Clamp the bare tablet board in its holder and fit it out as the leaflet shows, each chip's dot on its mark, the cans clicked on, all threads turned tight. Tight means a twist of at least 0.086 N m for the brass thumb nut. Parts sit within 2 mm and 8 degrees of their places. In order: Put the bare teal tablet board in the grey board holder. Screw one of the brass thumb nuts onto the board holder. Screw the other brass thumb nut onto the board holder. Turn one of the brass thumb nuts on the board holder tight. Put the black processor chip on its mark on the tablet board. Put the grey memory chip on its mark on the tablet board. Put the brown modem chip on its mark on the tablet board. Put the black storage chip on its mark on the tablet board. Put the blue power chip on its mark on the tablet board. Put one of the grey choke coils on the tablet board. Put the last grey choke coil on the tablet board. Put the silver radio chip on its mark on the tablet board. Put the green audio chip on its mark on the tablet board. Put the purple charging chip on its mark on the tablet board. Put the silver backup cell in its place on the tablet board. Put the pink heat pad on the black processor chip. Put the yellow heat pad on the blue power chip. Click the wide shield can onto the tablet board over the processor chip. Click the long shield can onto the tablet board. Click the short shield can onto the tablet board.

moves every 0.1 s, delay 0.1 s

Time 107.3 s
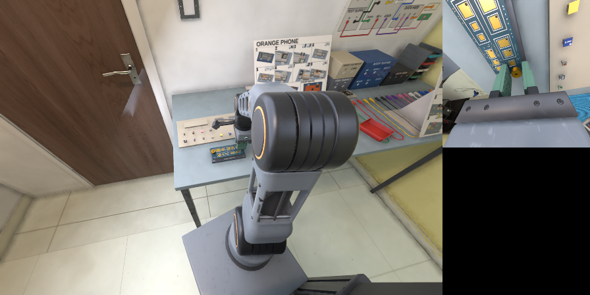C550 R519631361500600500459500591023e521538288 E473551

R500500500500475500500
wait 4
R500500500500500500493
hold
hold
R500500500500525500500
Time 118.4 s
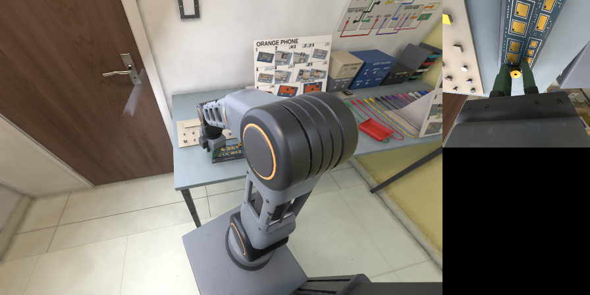C550 R491631352500600500573500432023e519538284 E473551

R500500500500438500500
R500500500500438499500
R500500500500438499500
R500500500500439500500
R500500500500439500500
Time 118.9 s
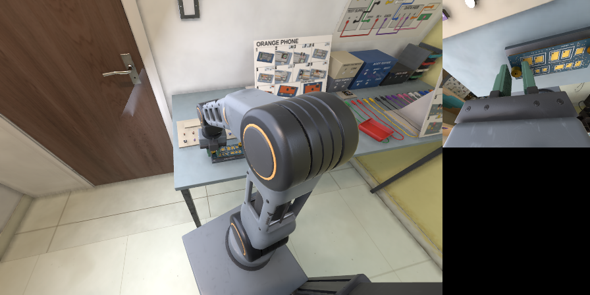C550 R491631352500600500593500536023e519538284 E473551

R500500500500443500488
R500500500500463500500
R500500500500486500500
hold
hold
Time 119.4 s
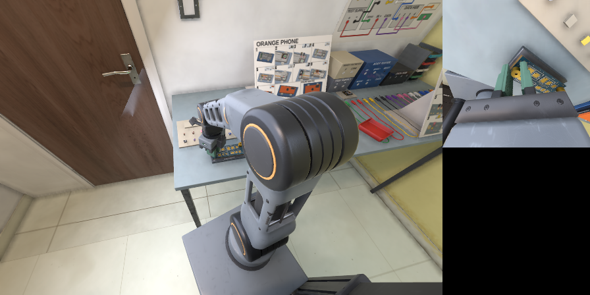C550 R491631352500600500552500586017e519538284 E473551

hold
R499500499500500500493
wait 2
R499500499499525500500
R499500499499550500500
R500500499500562500500
R500500499500563500500
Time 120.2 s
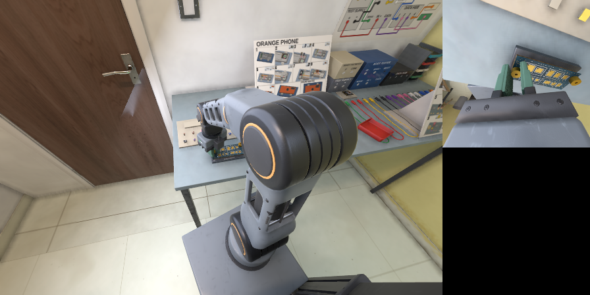C550 R491631352500600500589500546017e519538284 E473551

R500500499500563500500
R499500500500563500500
R500500500500562500500
R500500500500562501500
R500500500500563501500
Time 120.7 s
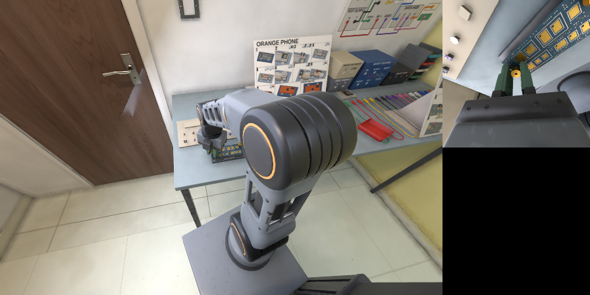C550 R491631352500600500580500440018e519538284 E473551

R500500500500562500500
R501500500500563500500
R501500499500561500500
R501500499500563500500
R500500499500562500500
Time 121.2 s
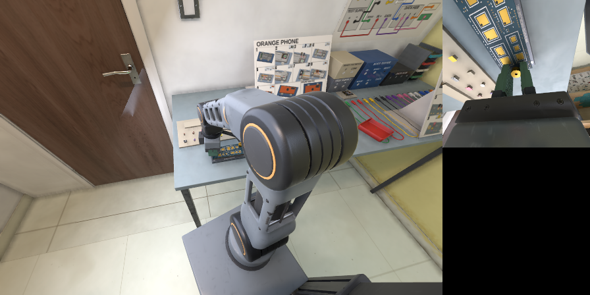C550 R491631352500600500471500404018e519538284 E473551

R500500499500562500500
R500500499499558500500
R500500499499538500500
R500500499500516500500
hold
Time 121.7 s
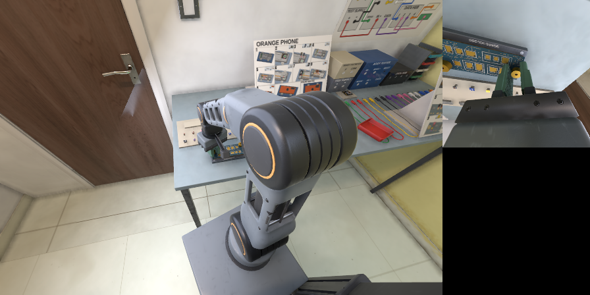C550 R491631352500600500418500443017e519538284 E473551

hold
R500500500500499500515
R500500500500499500507
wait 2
R500500500500500500500
hold
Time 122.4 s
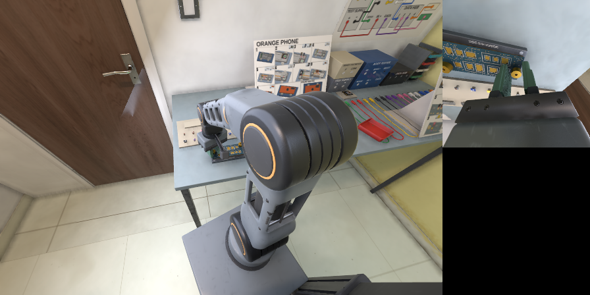C550 R491631352500600500418500443024e519538284 E473551

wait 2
R500486500500492500500
R501475502500484500500
R509479514500478500500
R519492529500474500500
R526499542500469500500
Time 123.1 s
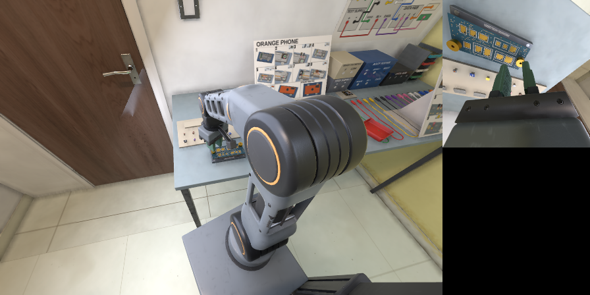C550 R495624357500600500438500422024e519538285 E473551

R530501547500466500500
R533502551500464499500
R535503555500462499500
R536504557501461500500
R538505558501461500500
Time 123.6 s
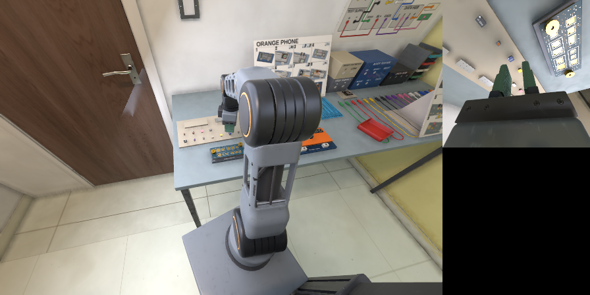C550 R512625384500600499499499400024e519543306 E473551

R538505557501463500500
R536506556500464499500
R534507553500467499500
R532507550501470500500
R528507544501475500500
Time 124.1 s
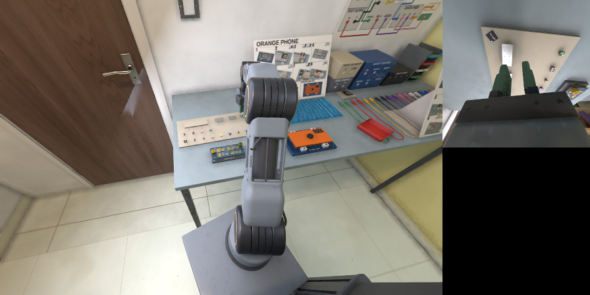C550 R531628412500600499557500418024e525557330 E473551

R523507537501481500500
R514506523501489499500
R506503509
hold
R500500500500500500500
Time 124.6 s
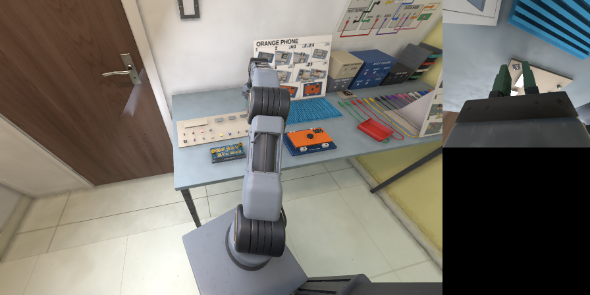C550 R537630422500600500571500430024e528566339 E473551

hold
R499500500
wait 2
R500507501501498500500
R499514502501496499500
R499516501501497499500
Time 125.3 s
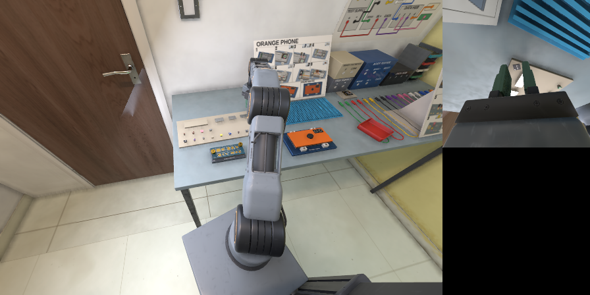C550 R537632422500600501573500431024e528567339 E473551

R500512500
R500507500
R500505500
hold
hold
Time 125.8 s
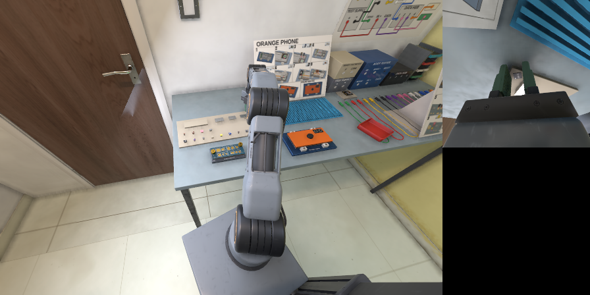C550 R537636422501600501574500433023e528567339 E473551

hold
R500501500500500500492
hold
hold
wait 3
R500501501500500500496
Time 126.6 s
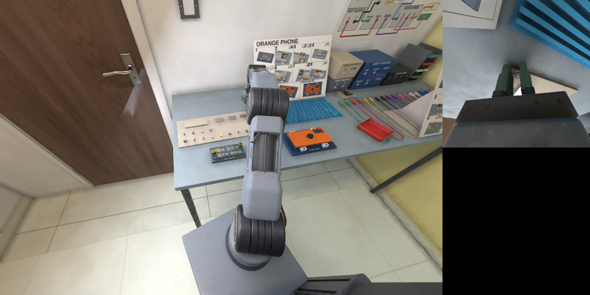C550 R537636422501600501574500433016e528567339 E473551

hold
hold
hold
R500498500
R500495500500500500496
R500495500501500500509
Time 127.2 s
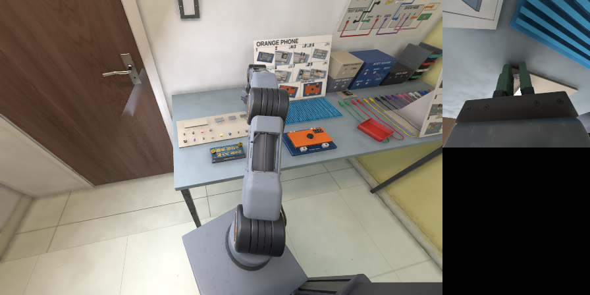C550 R537636422501600501574500433014e528567339 E473551

hold
R500500500500500500500
hold
hold
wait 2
R495485492500503500500
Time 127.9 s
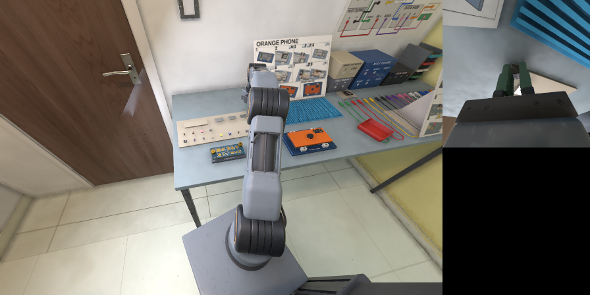C550 R537635422501600501574500433015e528567339 E473551

R490471483500507500500
R483466470500510500500
R478474461499511500500
R473482452499513500500
R469490446499514501500
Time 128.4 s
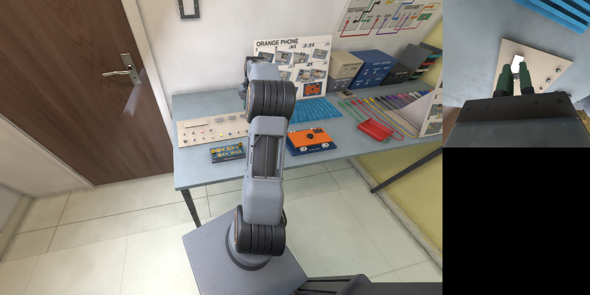C550 R529622409501600501563500422015e523552323 E473551

R468499442499515501500
R467505441499516501500
R467509442499516501500
R468511444499515501500
R470512447499514501500
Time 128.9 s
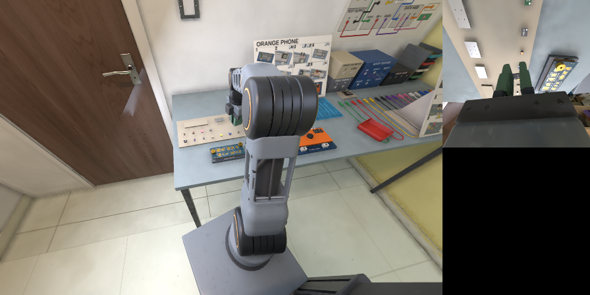C550 R512623380501600501540501408015e519540299 E473551

R472512450499513500500
R475510456499511500500
R479508462499509501500
R488504478
R495502492
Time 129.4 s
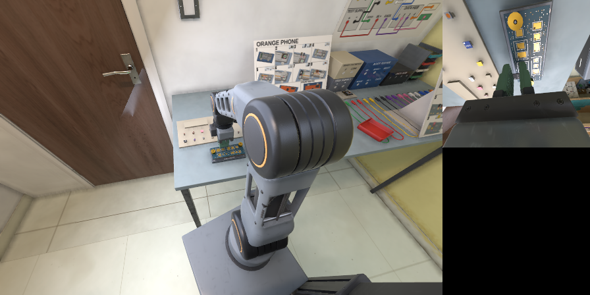C550 R499628356500600500521500402015e520538285 E473551

hold
hold
R500505500
R500509500
R500509500
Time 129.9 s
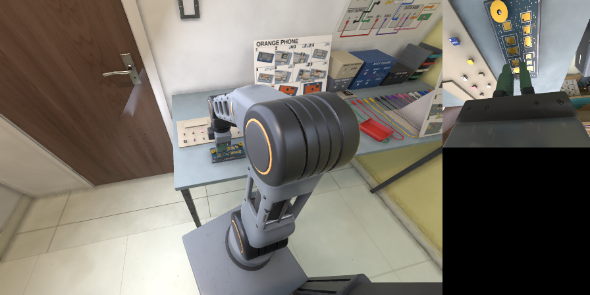C550 R499630356500600500521500402015e519538286 E473551

R500505500
hold
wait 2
R500500500500500500515
R500500500500500500504
hold
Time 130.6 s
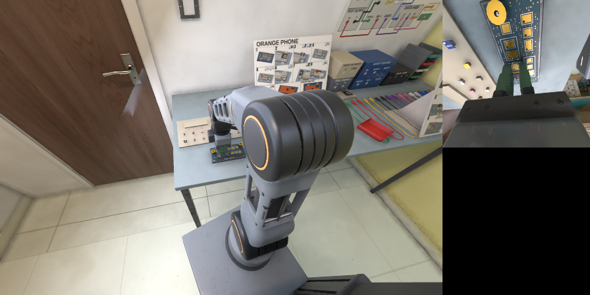C550 R499632356500600500521500402017e519538286 E473551

hold
hold
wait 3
R500495500
R502491502
R510489511
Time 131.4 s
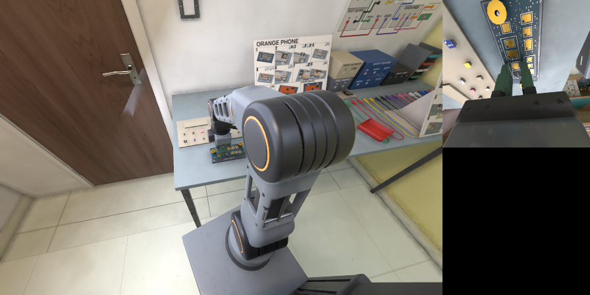C550 R499629357500600500521500402019e519538286 E473551

R520490522
R530488532500499500500
R536486538
R538486541
R538488541
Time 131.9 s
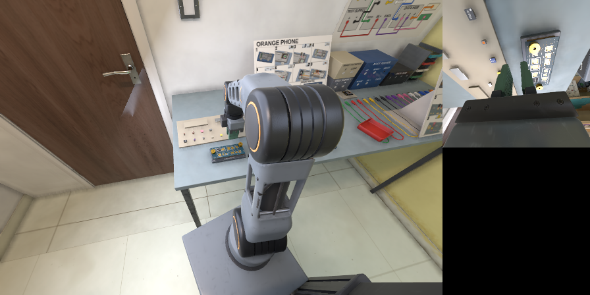C550 R514623373499600500522500402019e520539295 E473551

R534490536500499499500
R527493529
R515496517
hold
R500500500
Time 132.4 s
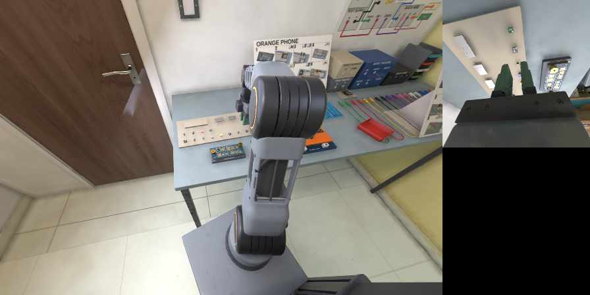C550 R526620385500600499523499403019e523542305 E473551

hold
R500502500
R500511500
R500521501
R500527501
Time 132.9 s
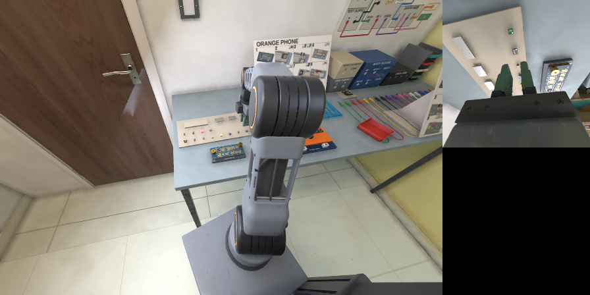C550 R526625385500600500523500403019e523543306 E473551

R500526500
R500521500
R500514500
R500508500
R500505500
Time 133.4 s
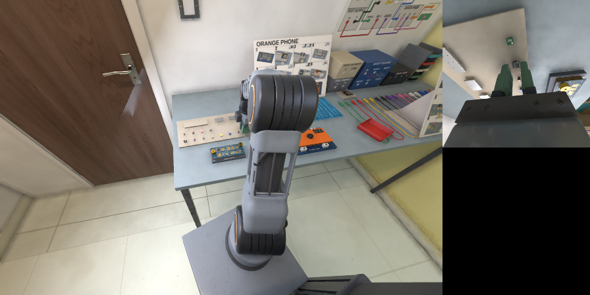C550 R526634385500600500523500403019e523544310 E473551

hold
hold
hold
R499497499
R499496498
R500498499
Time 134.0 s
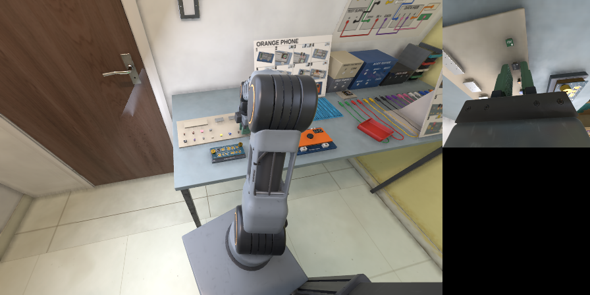C550 R525634385500600500523500403019e523544310 E473551

R500503500
hold
hold
hold
R500500500500500500490
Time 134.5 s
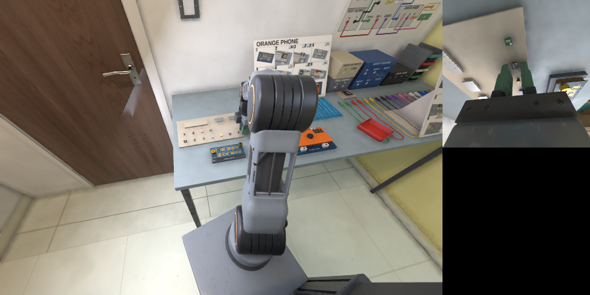C550 R525635384500600500523500403019e523544310 E473551

hold
hold
hold
hold
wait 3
R500492500501500500496
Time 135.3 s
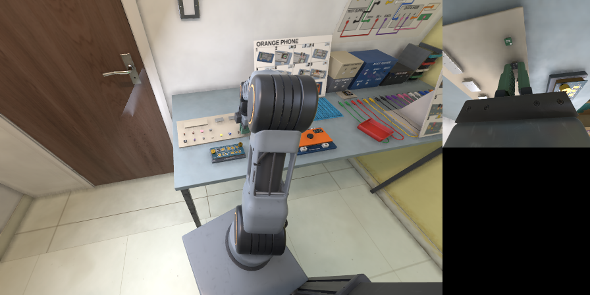C550 R525635384500600500523500403010e523544310 E473551

R499485499501497500509
R496486495500482500500
R492494491499465500500
R490498487499454500500
R488498484500449500500
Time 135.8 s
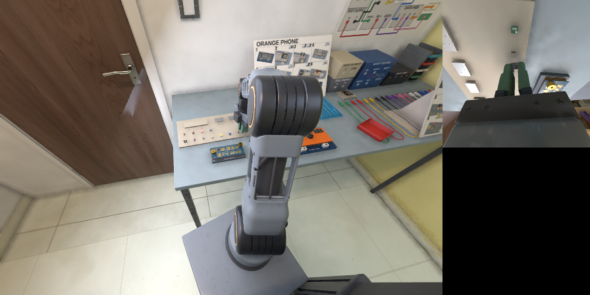C550 R523630381500600500561500420011e522542305 E473551

R487498482500446500500
R486498482500444500500
R486499482500441500500
R485499482500440500500
R485499482500440500500
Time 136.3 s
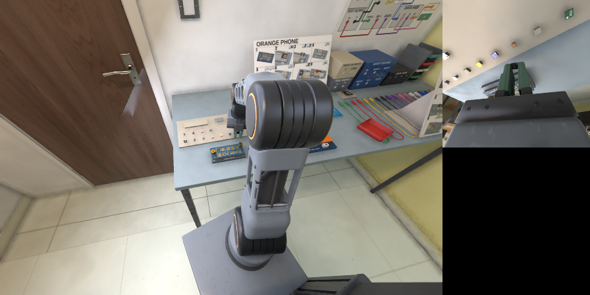C550 R515629372500600501599500511011e520540296 E473551

R485499481499439500500
R486499481499441500500
R486499481500442500500
R486499483500444500500
R487500484500447500500
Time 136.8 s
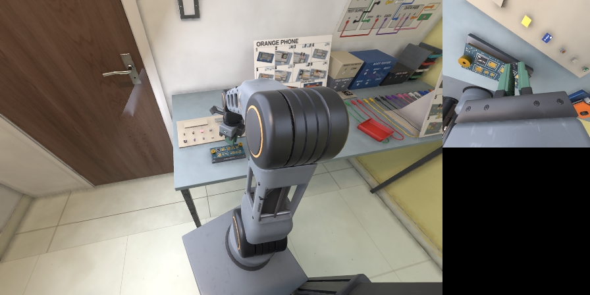C550 R507629361500600500530500596011e520538288 E473551

R489500486500451500500
R491500487500457500500
R494500493500473500500
hold
R500500500
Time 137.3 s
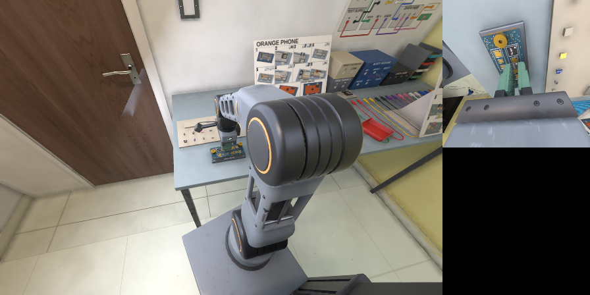C550 R504629357500600500480500598011e520538285 E473551

R500500500500500500500
hold
R500504500
R501508500
R501509500
R500505500
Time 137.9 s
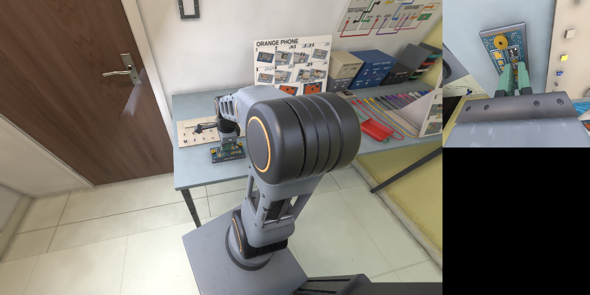C550 R504631357500600500480500598011e520538286 E473551

R500502500
hold
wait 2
R499499500
R499498500
R500499500
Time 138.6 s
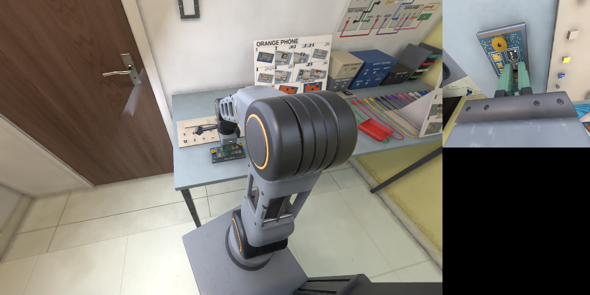C550 R504632357500600500480500598011e520538286 E473551

R501501500
hold
R500501500
hold
hold
R500500500500500500515
R500500500500500500504
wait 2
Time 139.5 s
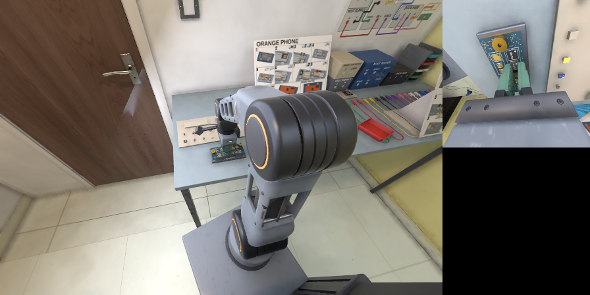C550 R504632357500600500480500598011e520538286 E473551

hold
hold
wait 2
R500495500
R498491501
R489492507
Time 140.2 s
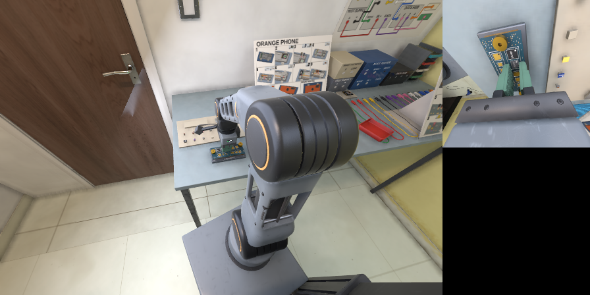C550 R503630357500600500480500598015e520538285 E473551

R478495514500499500504
R467497521
R460497525
R455498528
R454499529500499500500
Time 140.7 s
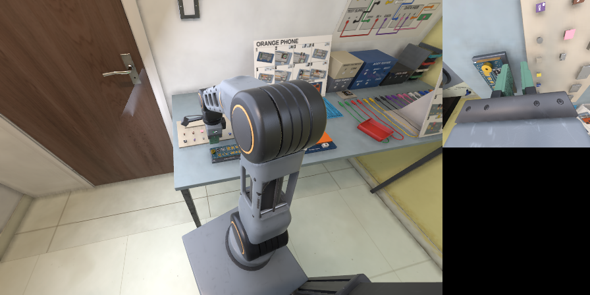C550 R484628370501600500479500598019e514540297 E473551

R455499529
R457499527
R463499523
R471500518
R484500511
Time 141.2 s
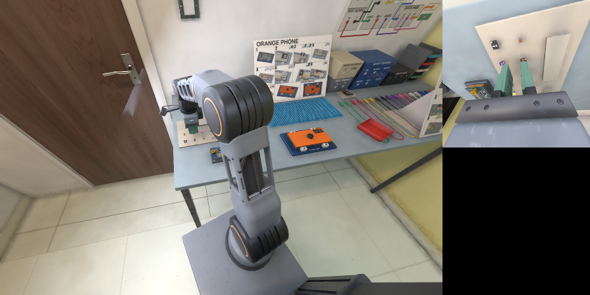C550 R466628381501600500478500598019e504547311 E473551

R494500504
hold
hold
R500507500
R501514500
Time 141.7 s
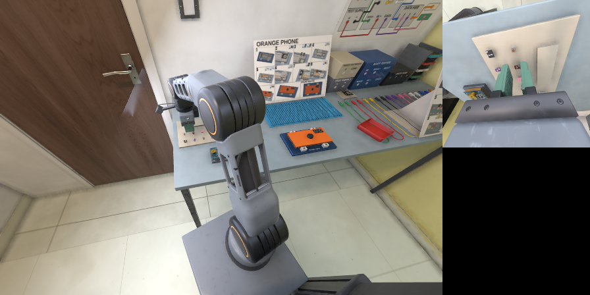C550 R464629382500600500478500598019e503548313 E473551

R501516500
R500512501
R500508500
R500505500
R500502500
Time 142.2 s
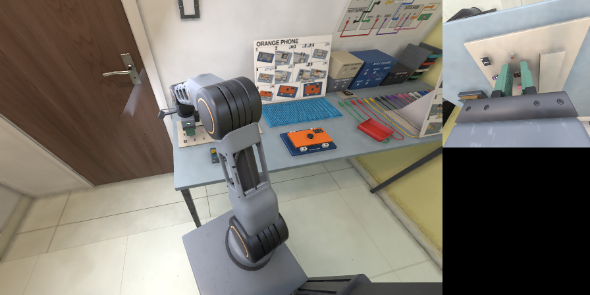C550 R465634382500600500478500598019e502549314 E473551

hold
hold
hold
R500500500500500500491
hold
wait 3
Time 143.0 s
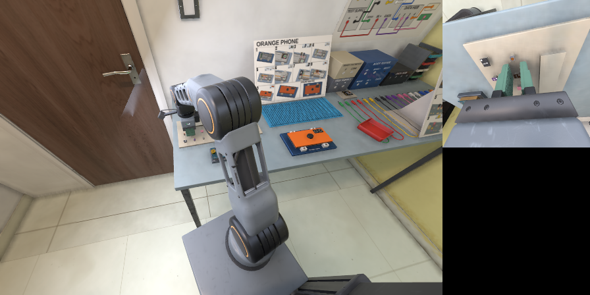C550 R465635382500600500478500598012e502549314 E473551

hold
R500500500500500500497
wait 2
R500496500
R502492499
R512491493
R525493487
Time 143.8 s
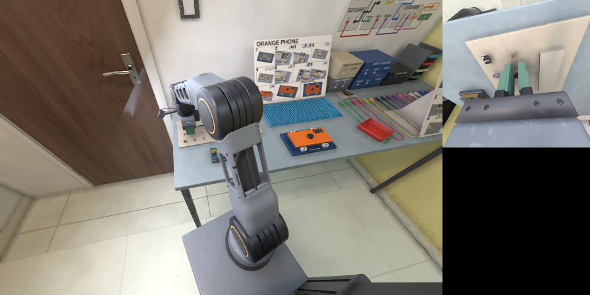C550 R466632381500600500478500598011e503548312 E473551

R537495480
R544495476500501500500
R548495473
R551496472
R550497472499501500500
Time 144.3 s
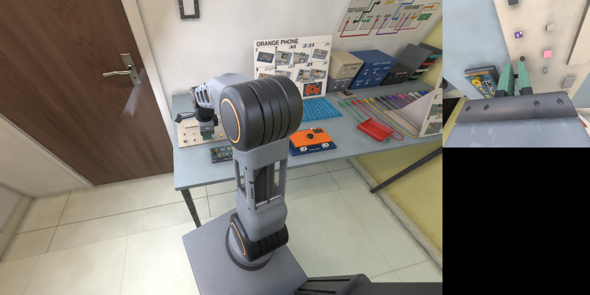C550 R489630369500600501479499598011e515540297 E473551

R547497474
R540497478
R532498482
R519500490
hold
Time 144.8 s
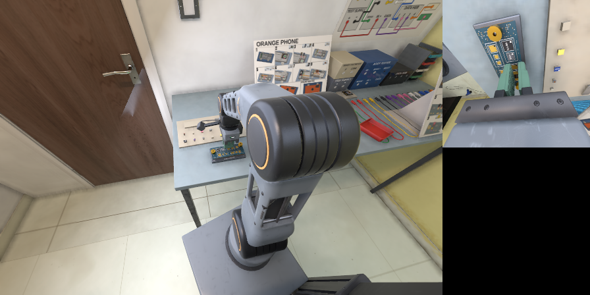C550 R507629358499600500480500598011e520538285 E473551

R501500500
hold
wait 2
R500505500
R500509500
R500509500
